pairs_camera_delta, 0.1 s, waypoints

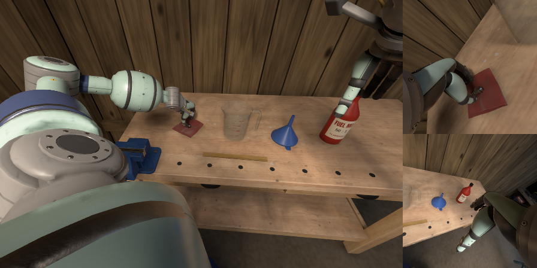R 298 -67 346, 1 74 68, 76 -44 47, 96, tips 15 -12 123, 21 106 124, 4 106 125, -13 107 122. L -67 -66 821, -12 63 77, -43 66 -61, 35, tips 15 -22 125, 24 -72 125, 6 -72 125, -10 -40 66. Camera 554, -1 -74 -68

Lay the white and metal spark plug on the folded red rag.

R: position x=+0 y=+0 z=+0 rotation rx=+0.1 ry=+0.0 rz=+0.0 | L: position x=+1 y=-32 z=-47 rotation rx=+0.0 ry=-0.2 rz=+0.2 grip=+1 thumb thumb_x=+0 thumb_y=+0 thumb_z=+0 index index_x=+0 index_y=+0 index_z=+0 middle middle_x=+0 middle_y=+1 middle_z=+0 ring ring_x=+0 ring_y=+0 ring_z=+0
